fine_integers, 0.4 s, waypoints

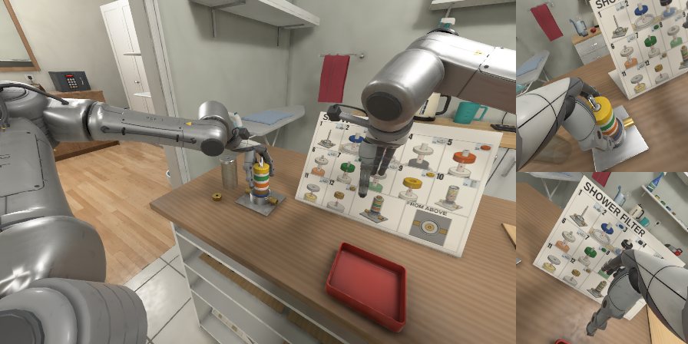R 608 87 1044, 0 0 -100, 100 0 0, 104, tips 9 -10 133, 25 112 135, 7 113 135, -11 113 131. L 580 364 967, 0 -28 -96, -100 0 0, 71, tips 12 -7 134, 25 -94 136, 7 -94 135, -11 -43 72. Head 35 28. Camera 129 56 1282, 72 51 -47, 58 -81 0
60788,8672,104414,-22214,-22213,44,10370,878,-987,13311,2491,11222,13493,654,11267,13535,-1140,11306,13135,57980,36395,96739,20718,-20708,2918,7075,1150,-743,13408,2542,-9433,13575,690,-9444,13509,-1096,-4336,7166,6188,4891

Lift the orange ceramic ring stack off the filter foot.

60769,8667,104431,-22216,-22202,24,10370,878,-986,13311,2491,11222,13493,655,11266,13535,-1140,11305,13136,58051,36526,96155,20727,-20704,2954,7165,1173,-697,13329,2544,-9416,13575,688,-9440,13513,-1095,-4335,7205,6187,4891
